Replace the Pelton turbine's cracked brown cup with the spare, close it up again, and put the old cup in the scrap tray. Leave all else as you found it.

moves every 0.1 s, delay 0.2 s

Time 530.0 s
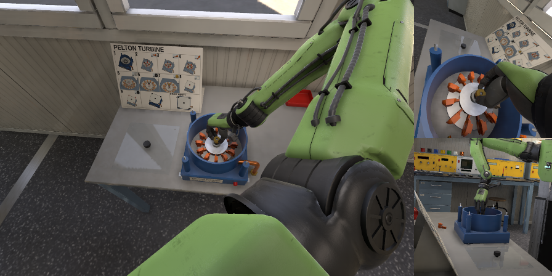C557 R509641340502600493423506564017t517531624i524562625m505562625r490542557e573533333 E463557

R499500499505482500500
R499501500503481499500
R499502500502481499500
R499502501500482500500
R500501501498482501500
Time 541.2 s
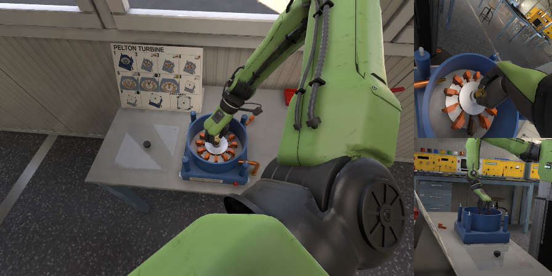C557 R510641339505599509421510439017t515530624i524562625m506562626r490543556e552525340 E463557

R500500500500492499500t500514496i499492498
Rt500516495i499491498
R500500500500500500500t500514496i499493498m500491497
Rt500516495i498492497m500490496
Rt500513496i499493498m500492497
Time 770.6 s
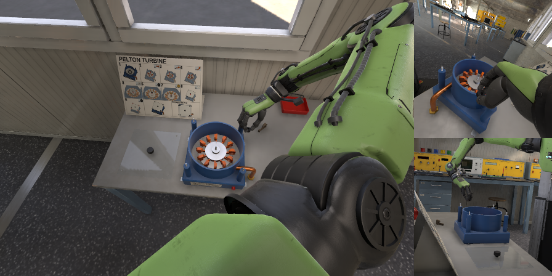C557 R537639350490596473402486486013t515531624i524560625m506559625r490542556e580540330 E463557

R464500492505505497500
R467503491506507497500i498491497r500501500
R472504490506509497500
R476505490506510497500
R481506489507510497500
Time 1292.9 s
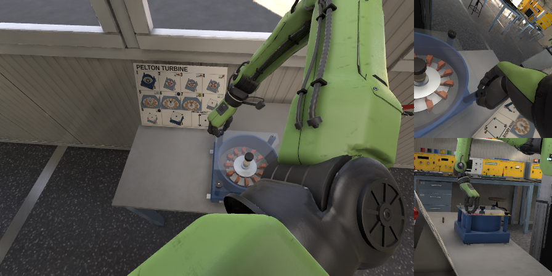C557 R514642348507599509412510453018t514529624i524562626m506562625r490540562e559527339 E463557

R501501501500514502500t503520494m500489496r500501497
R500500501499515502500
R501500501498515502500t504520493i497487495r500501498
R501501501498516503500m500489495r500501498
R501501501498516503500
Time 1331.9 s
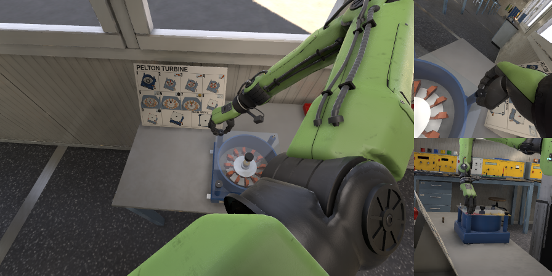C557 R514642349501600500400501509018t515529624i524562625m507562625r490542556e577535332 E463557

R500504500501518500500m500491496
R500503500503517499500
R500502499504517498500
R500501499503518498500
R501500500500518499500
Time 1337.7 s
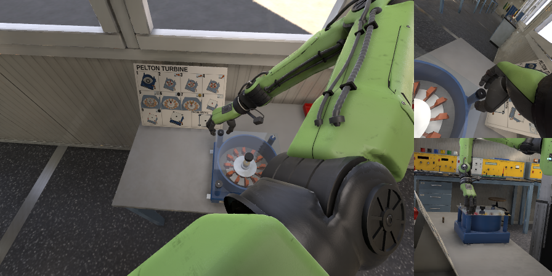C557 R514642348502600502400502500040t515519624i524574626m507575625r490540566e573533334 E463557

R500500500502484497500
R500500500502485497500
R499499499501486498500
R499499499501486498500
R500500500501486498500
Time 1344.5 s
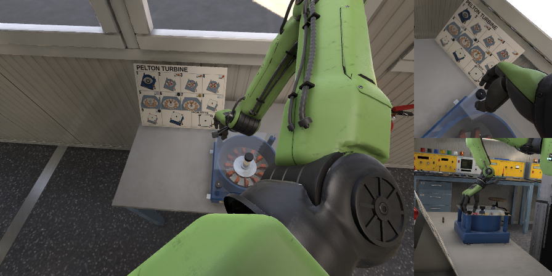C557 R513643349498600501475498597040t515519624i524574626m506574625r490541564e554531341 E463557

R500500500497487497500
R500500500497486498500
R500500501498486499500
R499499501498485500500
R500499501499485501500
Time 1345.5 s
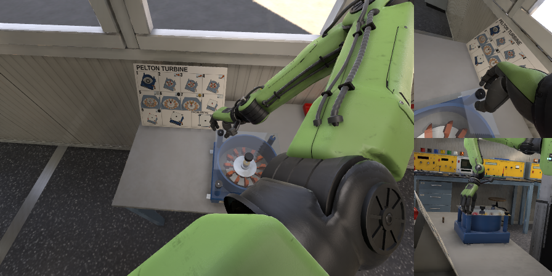C557 R513642349501600498430502571040t515519624i524574626m507574625r490540566e578536331 E463557

R500502499504483500500
R499502501503483499500
R499502501500483500500
R500502501497483501500
R500500501496482502500
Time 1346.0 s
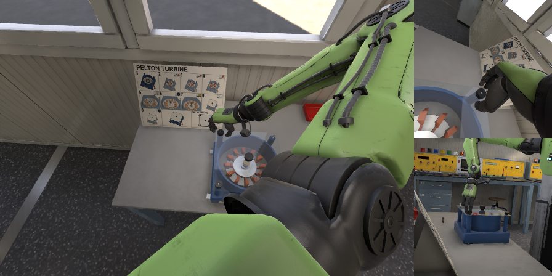C557 R513643349500600503413499549040t515519624i524574626m507574625r490540566e583539328 E463557

R500498500496482501500
R500498500499483500500
R500498499501483498500
R500498499503483497500
R499498499503483497500
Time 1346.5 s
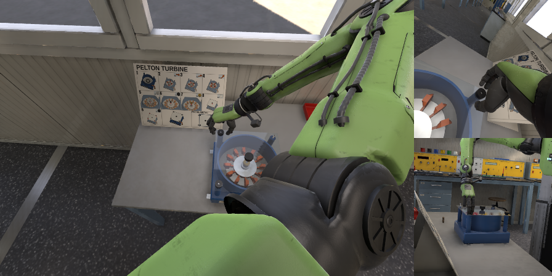C557 R514643349500600499401500515040t515519624i524574626m507574625r490540566e578535331 E463557

R499499499503484497500
R499499499502484497500
R499500499502484497500
R500500499502484497500
R500500499502485498500
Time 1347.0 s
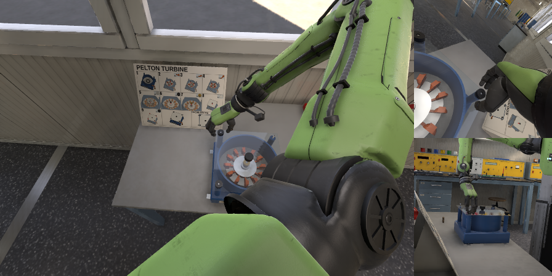C557 R514642348504600504401505488040t515519624i524574626m507574625r490540566e571532334 E463557

R499499499501485498500
R499500500501486498500
R499500500501487498500
R499499500500487498500
R500499500500489498500
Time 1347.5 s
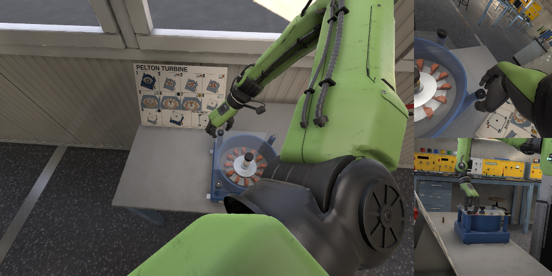C557 R514642348507599509409510460040t515519624i524574626m507574625r490540566e561528338 E463557

R500500500500494499500
hold
hold
Rt500504501i500494500m500496501
hold
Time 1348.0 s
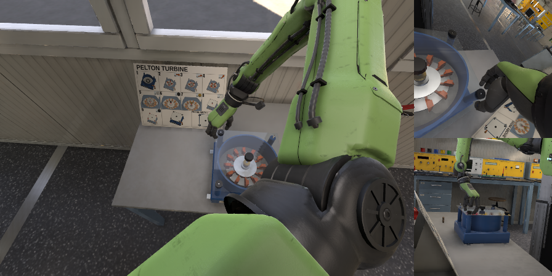C557 R514642348507599509414511450040t515519624i524574626m507574625r490540566e557527340 E463557

Rt500505500i500494500m500495500
Rt500506500i500494500m500494500
Rt500506500i500494500m500494500
Ri500494500m500495500
Rt500505500i500498500m500494500
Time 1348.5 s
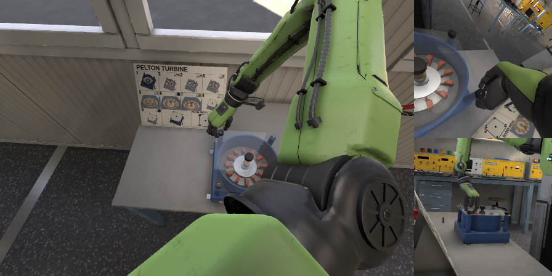C557 R514642348507599509414511451026t515526625i524566626m507567626r490540566e557527339 E463557

Rt500501499m500494499
R500500500500501500500t501508498i499494498m500496498r500500499
R501500500500506501500t502518494i498489496m499493496r500500497
R501500500500510501500t502522493i498487496m499491495
R501500500500513501500m499491496r500500497
R500500500500514502500t504520494r500500497
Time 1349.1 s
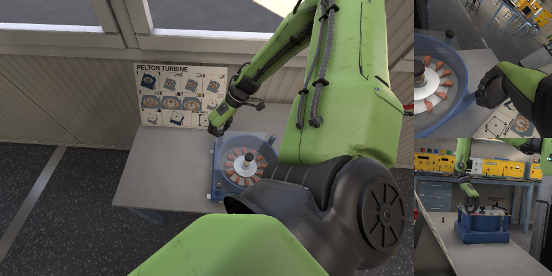C557 R514642348507599509410510457018t513530624i524563625m506563625r490540564e560528339 E463557

R500500500499515502500t506523492i498487496m499488495
R501500501498515503500t507526490i498486495m499487494r500500497
R501500501498515503500t508528490i497486495m500486494
R500501501498516503500m500486494r500501497
R500501501498516503500t508526490i496485494r500501497
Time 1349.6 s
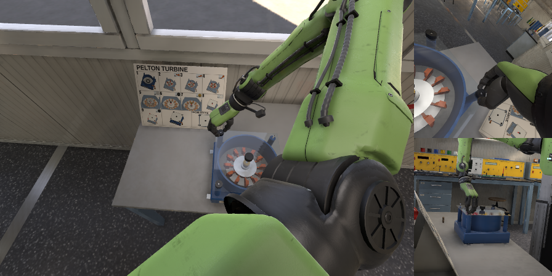C557 R514642348505600505402506482017t512531624i525562626m506563625r490541560e569530335 E463557

R500501501498516503500
R500501501497517503500
R500501501497518503500t509527490i497486495r500501499
R500502501497518502500
R500503501498517501500
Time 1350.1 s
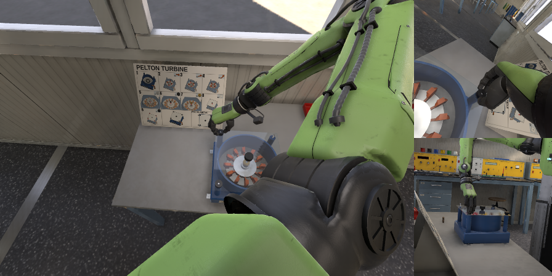C557 R513642348500600499401500512016t511531624i524561625m506563625r490542556e577535332 E463557

R500504502501518500500t511527490r500501500
R500504502503516500500
R501503502502510500500
hold
Rt512528489i498489496
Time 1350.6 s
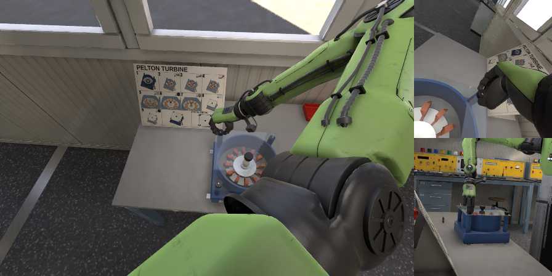C557 R513643349498600501408498538016t511530624i524559625m506562625r490543556e582538329 E463557

hold
R501502502501502499500
R501502502502509498500
R501501502502515498500t513529489
R501500502500518499500
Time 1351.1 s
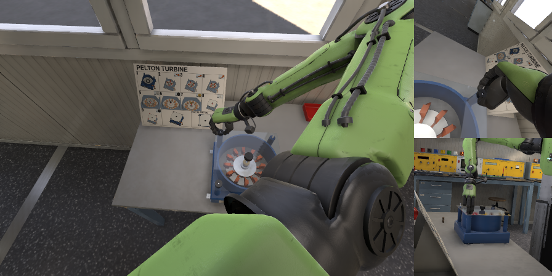C557 R513643349499600501409499540016t511530624i524559625m506562624r490543556e582538329 E463557

R502500502498518500500
R502500502497518501500
R501499502497518500500
R501499502497518499500t514529488i496488495m499486494
R501500502498518498500
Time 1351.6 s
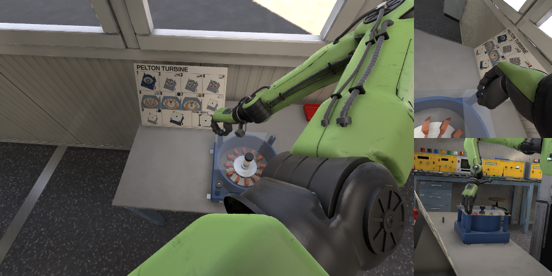C557 R513642348500600498427501569016t512531624i525559625m506563625r490543556e580537330 E463557

R501501502499518497500
R501501502500517498500t515528489m500485493
R501501502501517499500
R503501503503516499500t509526489i497487495m500483492
R503502503503515500500t498517493i497487495m499482492
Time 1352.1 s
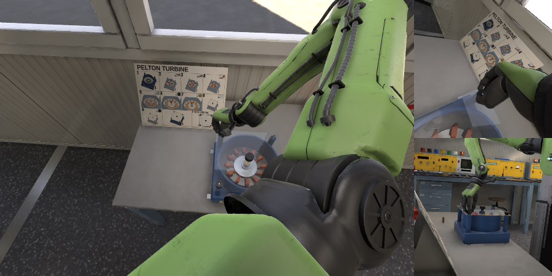C557 R513642348501600496451504587009t525538622i524559625m506564625r490543556e568532337 E463557

R505502500503515501500t491508497i498488496m499485494
R506502498503514503500
R505502498503512503500i499488496
Rt491510496i498488495m499485494
Ri498487495
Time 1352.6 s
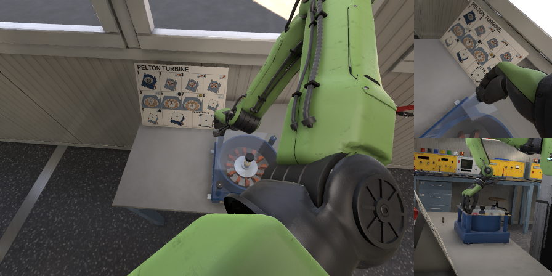C557 R513642350497600501474498596000t528549618i523556625m507561625r490543556e555530341 E463557

R506502498t491511495
Rt491512495m499484493
Ri497487495
Rt494510496i497488495m498485493
Rt493499500i499497498m498493496r500499503
Rt490481504i500510500m499506498r500499505
Rt488471505i501517500m500513499r500497507
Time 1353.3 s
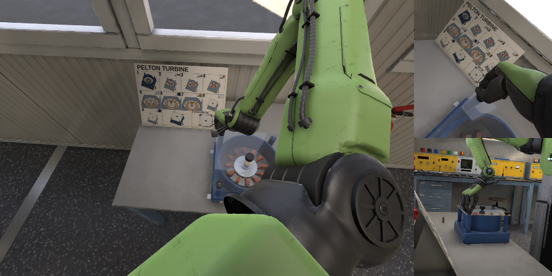C557 R513642350497600502475498597000t528549619i523556625m507561626r490543557e554530341 E463557

Rt487467506i501516501m499514500r500498507
Rt486464506m499509501
Rt483463505m500502500
R501502501t490488500
Rt498505500
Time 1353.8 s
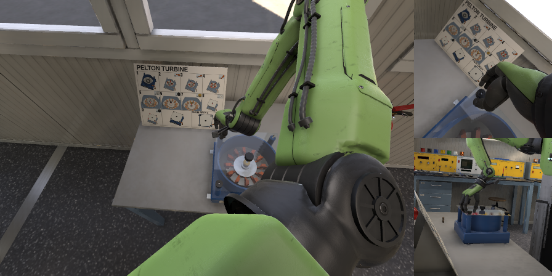C557 R513642349497600502476498597047t516513624i524574626m506575625r490540566e554531342 E463557

R497500499t502510500
Rt503508500
hold
hold
R500500500
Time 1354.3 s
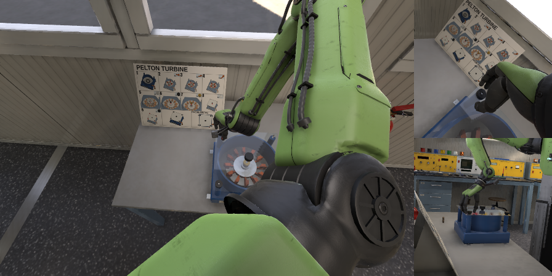C557 R513643349497600501475498597041t515518624i524574626m507574625r490540566e553531342 E463557

hold
hold
R501500500
hold
hold
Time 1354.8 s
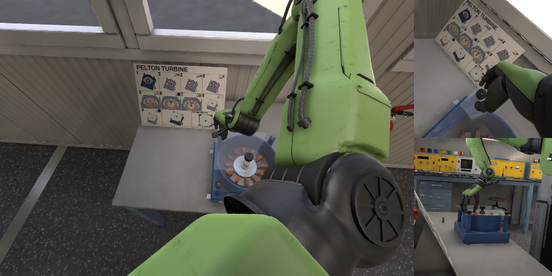C557 R513643349497600501475498597040t515519624i524574626m507574625r490540566e553531342 E463557

hold
hold
R500500499
hold
R500501499500500500500
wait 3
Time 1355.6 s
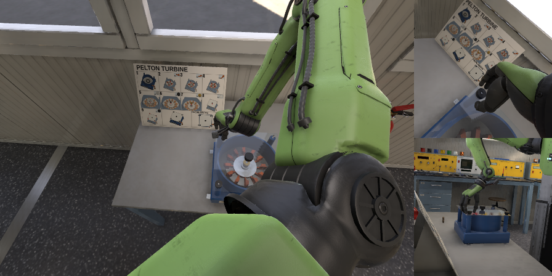C557 R513643349497600501475498597040t515519624i524574626m507574625r490540566e553531342 E463557

R500496500e500497500
R500489500e500490500
R500482500e500483500
R500480500e499480500
R499484500e499484500
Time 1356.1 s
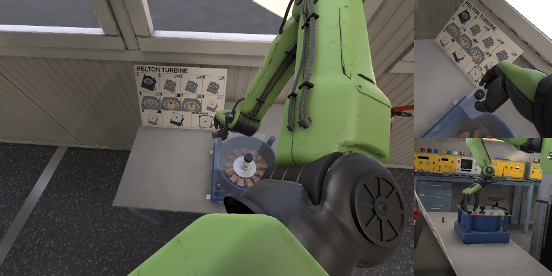C557 R513643349497600501475498597040t515519624i524574626m507574625r490540566e553531341 E463557

hold
R500499500
hold
hold
hold
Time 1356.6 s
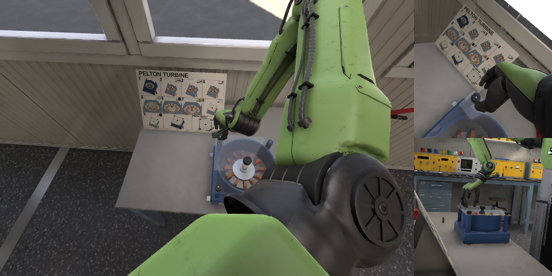C557 R513643349497600501475498597040t515519624i524574626m507574625r490540566e553531341 E463557

R500497499e498497501
R500491500e498491501
R500483500e500483500
R500476500e504478499
R500473500e505476498
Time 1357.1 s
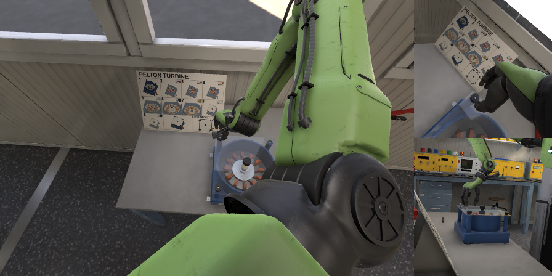C557 R513643349497600501475498597040t515519624i524574626m507574625r490540566e554531341 E463557

R500476500e500477500
R500482500e493480502
R499491500
hold
hold
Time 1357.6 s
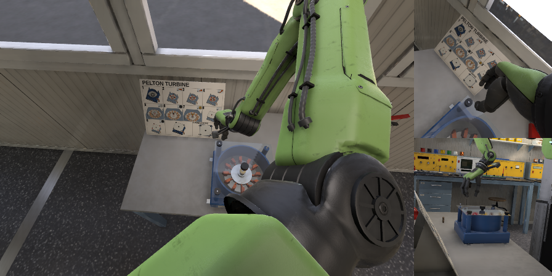C557 R513643349497600501475498597040t515519624i524574626m507574625r490540566e553531342 E463557

hold
hold
hold
B500500505
B500500513
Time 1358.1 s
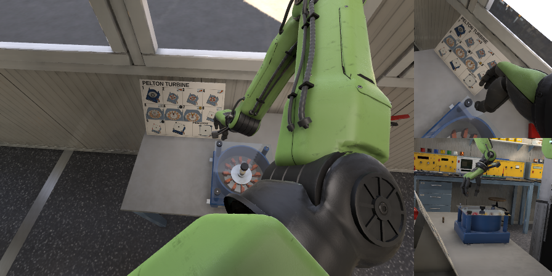C557 R513643349497600501475498597040t515519624i524574626m507574625r490540566e553531342 E463557

B500500525
R499500500 B500500536
R498500500 B500500546
B500500555
B500500563
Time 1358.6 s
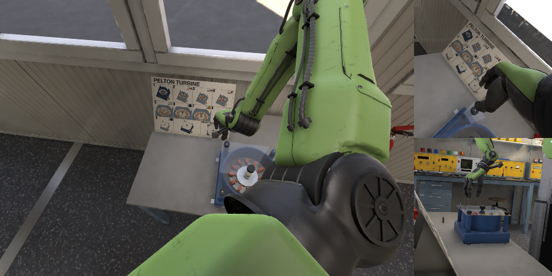C557 R513643349497600501475498597040t515519624i524574626m507574625r490540566e553531342 E463557

B500500570
R499500500 B501500575
B501500578
B501500581
B501500582
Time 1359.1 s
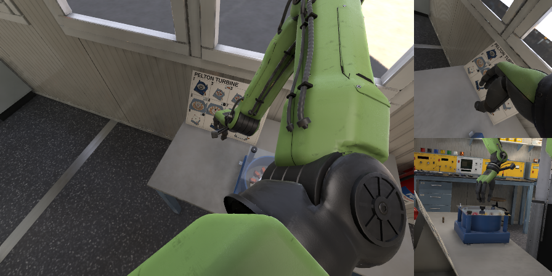C557 R513643349497600501475498597040t515519624i524574626m507574625r490540566e556530340 E463557

R500499499 B501500580
B501500577
B501500573
B501500568
B501499561
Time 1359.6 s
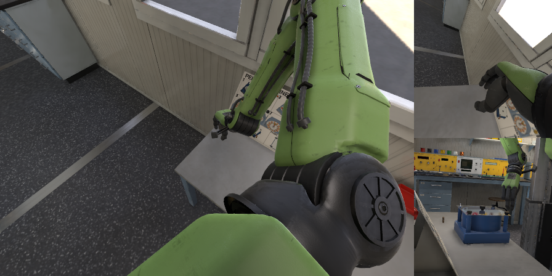C557 R513643349497600501475498597040t515519624i524574626m507574625r490540566e552530342 E463557

B501499551
B501499542
B501499532
R501500500 B501499521
R501500500 B501499510
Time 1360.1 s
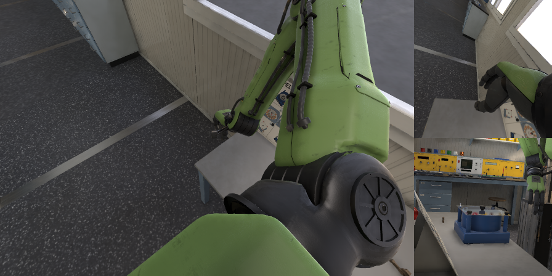C557 R513643349497600501475498597040t515519624i524574626m507574625r490540566e554530341 E463557

R502499500 B495499502
B484499500
R501499498 B469499496
B456500490
B446501487
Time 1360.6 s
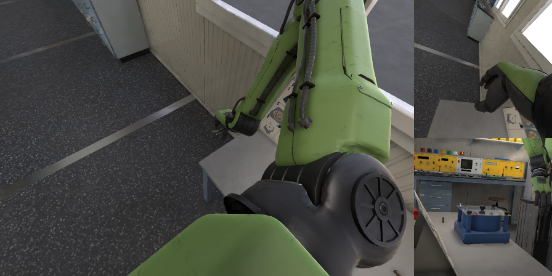C557 R514643349498600501475499597040t515519624i524574626m507574625r490540566e554530340 E463557

B440501489
B438501491
B440502492
B445502493
B454502496
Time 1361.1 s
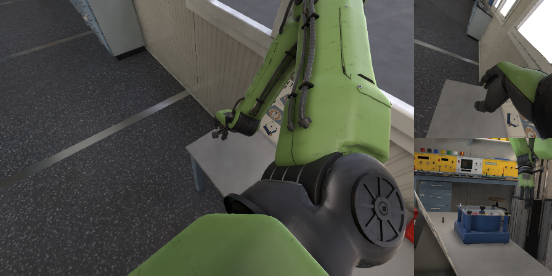C557 R513643349497600501475498597040t515519624i524574626m507574625r490540566e553531342 E463557

B467502497
B481502498
B493502498
B500502493
B502502483
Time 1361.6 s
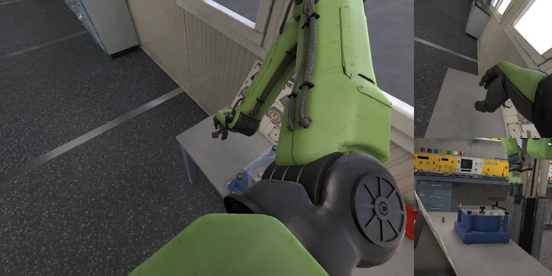C557 R513642349497600502475498597040t515519624i524574626m507574625r490540566e553531342 E463557

B501502470
R503499498 B500502459
B499502449
B500502440
R500500500500501500500 B500502433
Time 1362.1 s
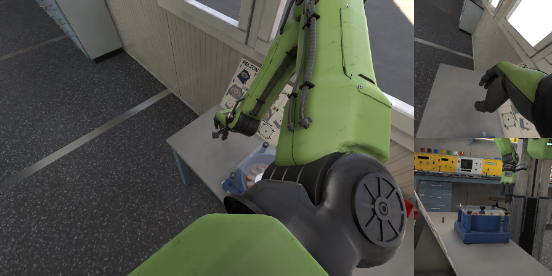C557 R513643349497600501475498597040t515519624i524574626m507574625r490540566e554531341 E463557

B500502427
B500502422
B500502420
B500502419
B501502420
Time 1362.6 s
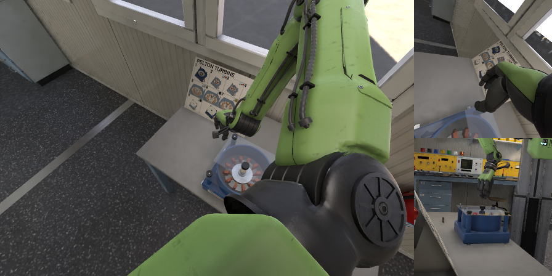C557 R514643349497600501476498597040t515519624i524574626m507574625r490540566e554531341 E463557

B501502422
B501502426
B500502432
B501502439
B501502447
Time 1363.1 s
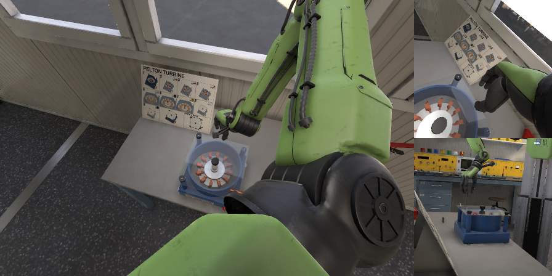C557 R514643349497600501476498597040t515519624i524574626m507574625r490540566e554531341 E463557

B501502456
B501502466
R499500500 B501502478
B501502489
R498500500
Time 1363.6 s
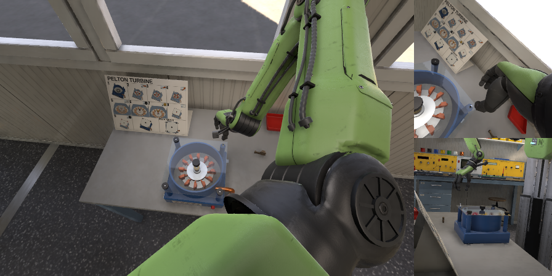C557 R513643349497600502476498597040t515519624i524574626m507574625r490540566e554531341 E463557

hold
hold
hold
hold
R503502499499500500500 B500500500
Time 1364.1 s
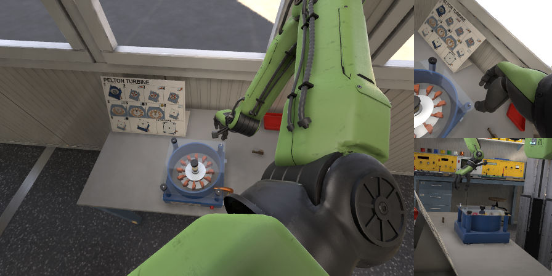C557 R513643349497600502476498597040t515519624i524574626m507574625r490540566e553531342 E463557

R505504498497500500500
R511508497496500501500
R516512497494500501500
R521516496493500502500
R524520495492499502500
